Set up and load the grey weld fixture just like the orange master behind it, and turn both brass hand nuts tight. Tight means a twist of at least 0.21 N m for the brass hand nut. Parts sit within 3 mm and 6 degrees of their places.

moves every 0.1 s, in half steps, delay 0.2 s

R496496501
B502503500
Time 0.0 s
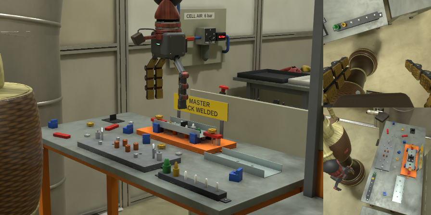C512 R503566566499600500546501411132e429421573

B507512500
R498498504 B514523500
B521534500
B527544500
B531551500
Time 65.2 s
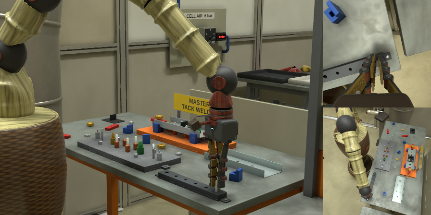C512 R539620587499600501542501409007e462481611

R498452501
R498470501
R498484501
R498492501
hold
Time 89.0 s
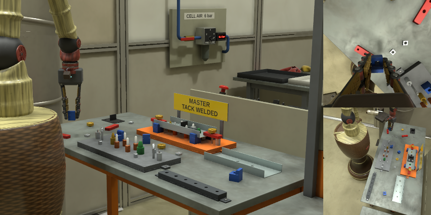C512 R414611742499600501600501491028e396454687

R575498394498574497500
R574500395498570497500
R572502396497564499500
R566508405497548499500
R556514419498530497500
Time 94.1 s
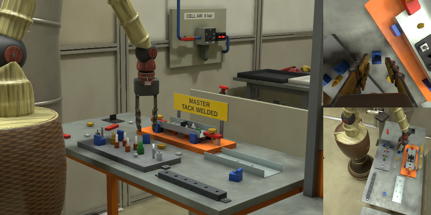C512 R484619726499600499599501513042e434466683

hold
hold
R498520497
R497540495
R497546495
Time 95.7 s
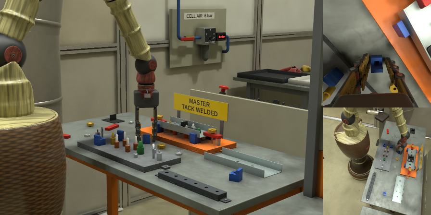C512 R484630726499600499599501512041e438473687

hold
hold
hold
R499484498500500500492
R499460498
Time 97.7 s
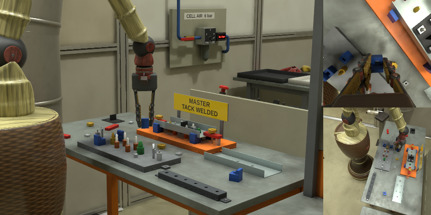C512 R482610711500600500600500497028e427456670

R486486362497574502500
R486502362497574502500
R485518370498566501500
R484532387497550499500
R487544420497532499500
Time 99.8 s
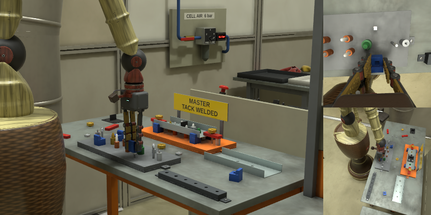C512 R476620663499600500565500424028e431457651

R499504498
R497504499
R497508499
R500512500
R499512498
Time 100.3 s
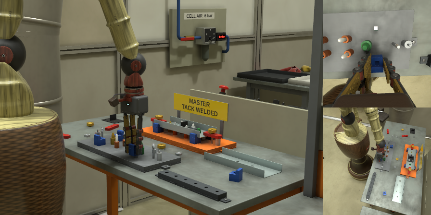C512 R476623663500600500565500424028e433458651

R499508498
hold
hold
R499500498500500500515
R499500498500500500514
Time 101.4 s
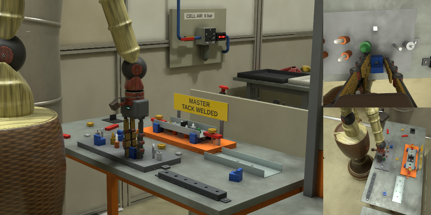C512 R477625663499600500565500424042e435460652

R497474499
R497430499
R512400492500502500500
R533398480500506500500
R563426465501516502500
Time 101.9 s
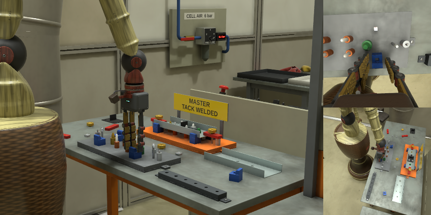C512 R477614662500600500565500424042e427453649

R597462451501534502500
R617494440499550503500
R622508437498560501500
R619512437499566498500
R615512434499568498500
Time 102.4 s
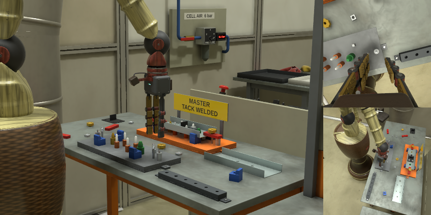C512 R501605650498600501536502407042e435454643

R613512435499568498500
R614512437498566497500
R616512439498566497500
R616512439499566498500
R611516442499556498500
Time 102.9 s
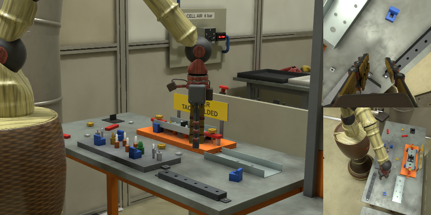C512 R531609634499600501477501403042e455468635

R597520447498540497500
R572526461498524497500
R544532475
R519530489
R505520497
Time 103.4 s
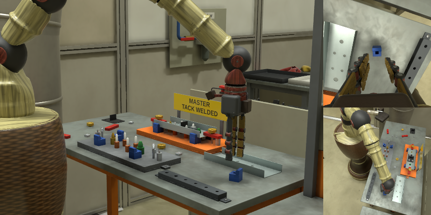C512 R554616622499600501448500415042e469484629

R499506498
hold
hold
hold
R497498502
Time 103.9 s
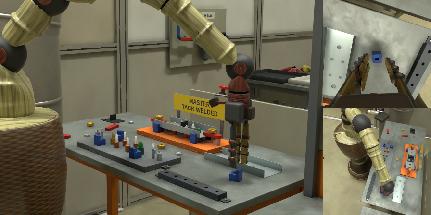C512 R555619621500600501448501415042e471486629

hold
R495496503
R495496503
R495496503
hold
hold
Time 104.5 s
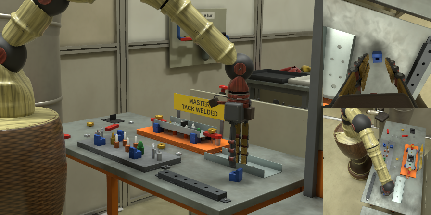C512 R555619622500600501448501415042e470486629

R497518499500502500500
R497538499
R496546501
R500532500
R498520501
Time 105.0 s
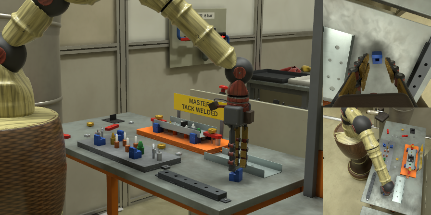C512 R554625622499600501447500415042e473490629

R496512501
hold
hold
hold
hold
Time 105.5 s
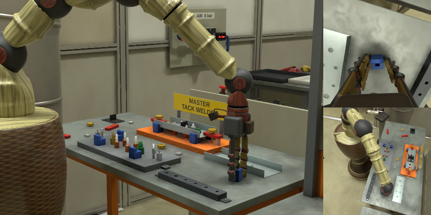C512 R554630622500600501447501415042e474492629

hold
hold
R499496498
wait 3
R497494502500500500479
hold
hold
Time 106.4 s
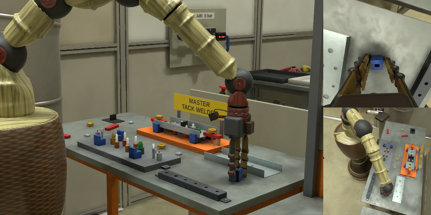C512 R555630621500600501447501415042e474492629

hold
hold
hold
hold
hold
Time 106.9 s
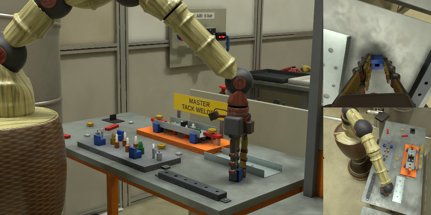C512 R555629621500600501447501415028e474492629

R497482499500500500492
R497458499
R497438499
R497434499
R497446499
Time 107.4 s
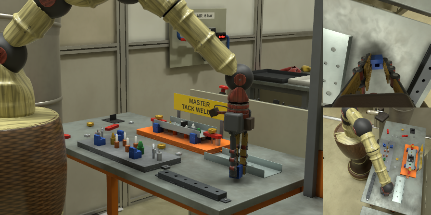C512 R555623621500600501447501415028e472488629

R498462501500500500500
R498480501
R498490501
hold
hold
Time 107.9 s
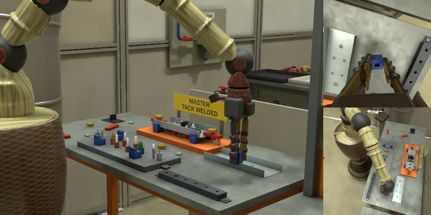C512 R555616621500600501447501415028e469484629

R462488533500492500500
R426480565500480500500
R400476587499460498500
R396476592500442500500
R393484592499430503500
R396488589499426503500
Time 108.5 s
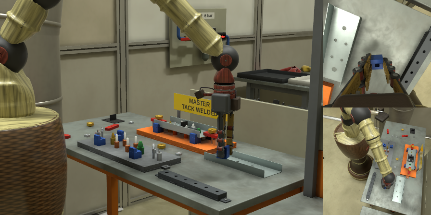C512 R540613634501600500465501406028e458471637

R395492588499426503500
R394492589501426502500
R393496592501424502500
R395500591501428502500
R403508582499442503500
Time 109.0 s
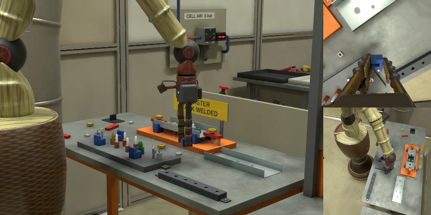C512 R513611658501600500530500405028e443461649

R417514570501460502500
R444526550502478503500
R467532527
R488524511501498502500
R496512501
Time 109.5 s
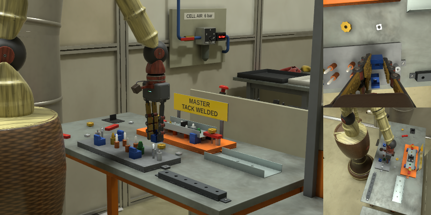C512 R493616676500600499564499423028e437460657

hold
R498498497
hold
hold
hold
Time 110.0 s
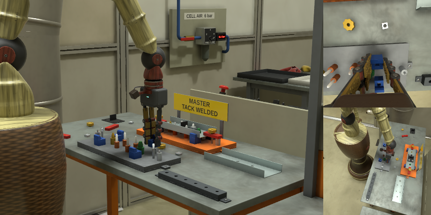C512 R492619677500600499564500423028e438461658

hold
R501496497
hold
hold
hold
R501502497
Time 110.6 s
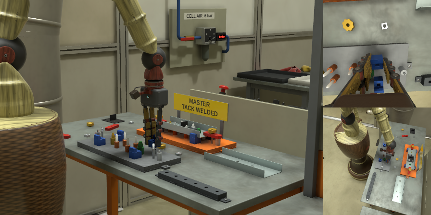C512 R492619677500600499564500423028e438461658

R499508496
R499508496
R501504497
R499502498
R499506498
R499512498
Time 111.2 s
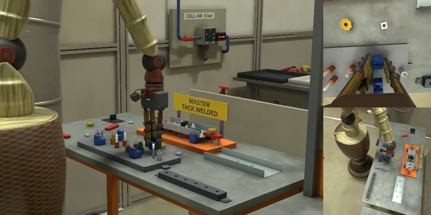C512 R493621676499600499564500423028e440462658

R499518498
R499522498
R498524497
hold
R499500496
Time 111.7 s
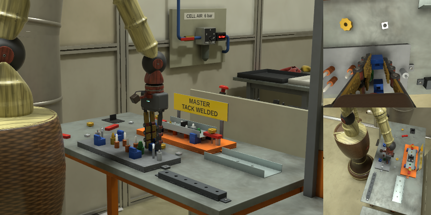C512 R493624676499600500564500423028e442465659

R499498496
hold
R499500496500500500514
hold
Re511498505
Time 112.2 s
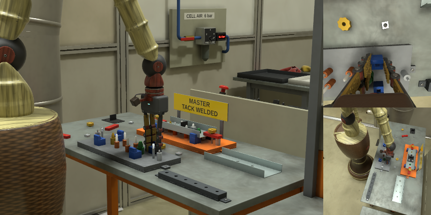C512 R493625676499600500564500423028e442465659

hold
hold
hold
hold
hold
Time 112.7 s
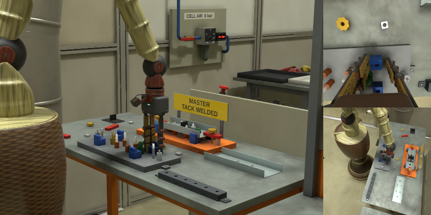C512 R493625676499600500564500423042e443465659

hold
hold
R499450498500500500540
R505408497500502500540
R543404488501514497540
R579438478500530500540
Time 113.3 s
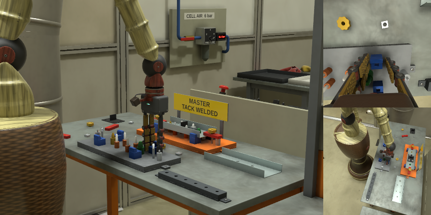C512 R493619676499600500564500423042e437459657

R612474473501554502540
R624500469501576502540
R620512467500588500540
R613512467500590500540
R610512469499590498532
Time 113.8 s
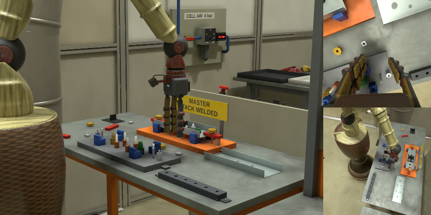C512 R517610670499600500525501403067e449464653

R612514470501590497500
R614516472501590497500
R612518470501586497500
R605522473498570497500
R592528476498550497500
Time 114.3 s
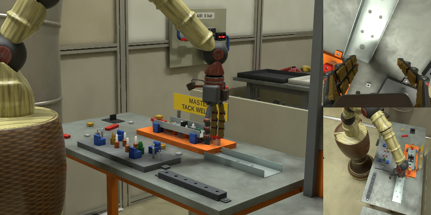C512 R547614662499600501447500415104e467481649

R563534486499528496500
R534534494
R511524498501502497500
R502510499
hold
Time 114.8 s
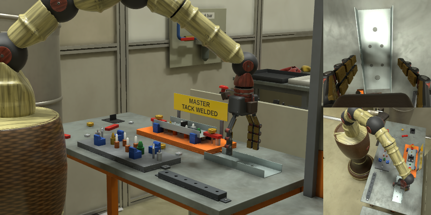C512 R565623658499600501423500436104e477496648

hold
R497498502
hold
hold
hold
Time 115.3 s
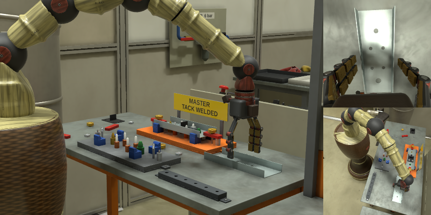C512 R565624658500600501423501436104e477496648

R494496502
hold
R494496502
hold
hold
hold
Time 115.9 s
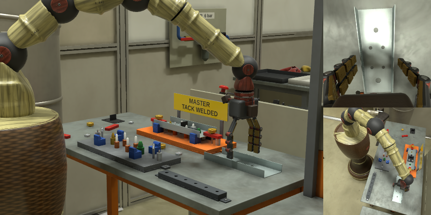C512 R564624658500600501423501436104e477496648

R498514501
R497530499
R496534501
R497520499
R497506499
hold
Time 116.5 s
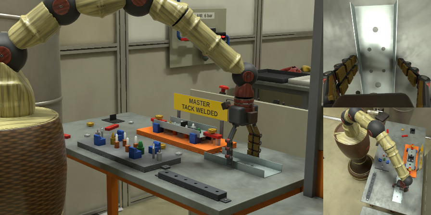C512 R564631658500600501423500436104e479500648

hold
hold
R498496501500500500478
hold
hold
hold
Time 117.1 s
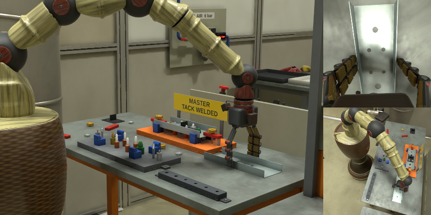C512 R564631658500600501423501436104e479500648

hold
hold
hold
hold
R496494501
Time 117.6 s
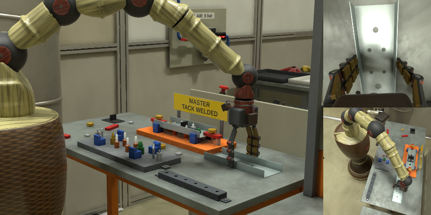C512 R564631658500600501423501436090e479500648

R496472501
R497448502
R501428502
R498428501
R497448499
